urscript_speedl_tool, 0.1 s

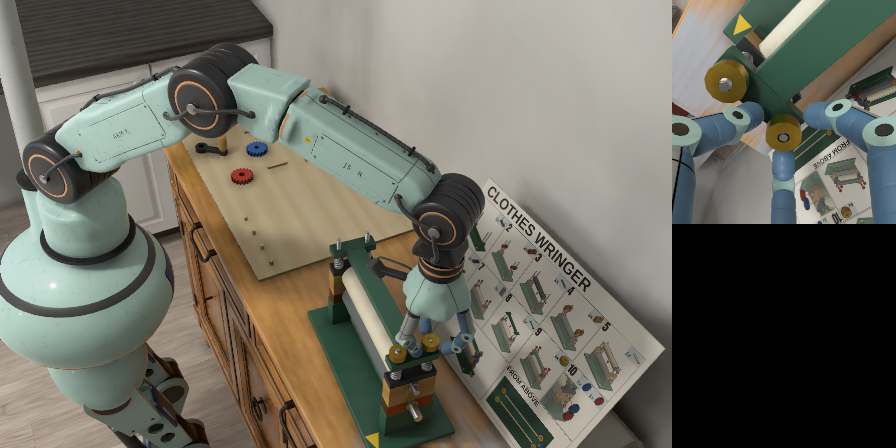R 143 844 684, 0 100 0, 80 0 60, 34, tips 0 -25 147, 21 12 147, -22 12 147. Base. Camera 1061, 0 67 74, 100 -1 0

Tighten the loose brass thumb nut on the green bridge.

speedl(in_tool([-0.002, 0.000, -0.005, 0.02, 0.03, -2.21]), a=5)
rq_move(193)
set_thumb([0.000, 0.000, 0.000])
set_index([0.000, 0.000, 0.000])
set_middle([0.000, 0.000, 0.000])
set_base([0.000, 0.000, 0.00])
